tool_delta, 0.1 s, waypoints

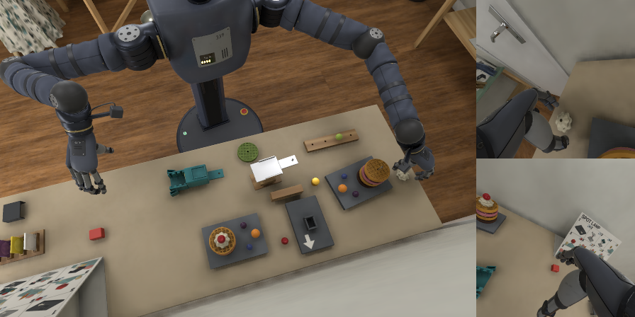R -379 708 259, 0 100 0, -5 0 -100, 96, tips 15 -12 123, 21 106 124, 4 106 125, -13 107 122, -28 104 102. L 564 895 315, 0 100 0, -93 0 38, 60, tips 15 -9 125, 24 -84 125, 6 -84 125, -10 -40 67, -21 -39 60. Camera 932, -2 92 38, 100 2 0

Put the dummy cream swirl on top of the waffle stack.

R500500500500500498500t500500500 L501499517500500500501t500500500i500500500m500499500r500500500l501500500
